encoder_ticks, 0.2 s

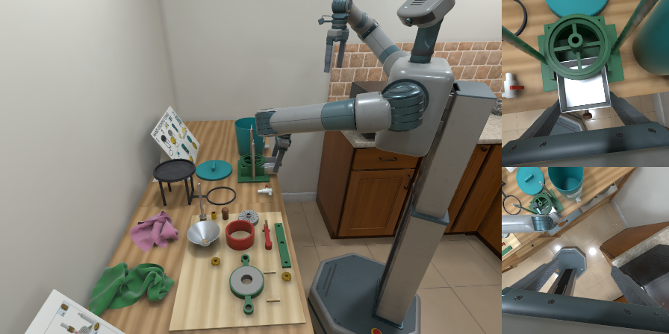R joints 121 55 -79 125 -53 108 -91, 396 -274 514, 0 0 -100, -19 -98 0, 128. L joints 76 4 -105 89 -117 80 -58, 587 -49 43, 21 12 -97, 51 -86 1, 108. Torso joints 844. Base. Camera 93 1114 771, 41 -76 -51, -88 -47 -1
3425,2678,1151,3476,1444,3275,1009,128,2915,2099,848,3056,718,2960,1387,108,844,0,0,2048

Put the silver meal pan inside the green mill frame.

3425,2678,1151,3476,1444,3275,1010,128,2920,2114,850,3023,724,2940,1342,98,844,0,0,2048
